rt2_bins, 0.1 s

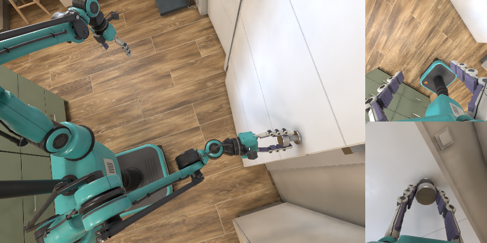R 860 -101 1021, 99 -17 0, -12 -70 -70, 46. L 341 525 979, 0 0 -100, 76 -65 0, 116. Camera 546 -133 1713, -2 29 -96, 95 -29 -11

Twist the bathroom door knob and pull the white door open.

0 121 130 128 123 129 125 175 128 128 128 128 128 128 0
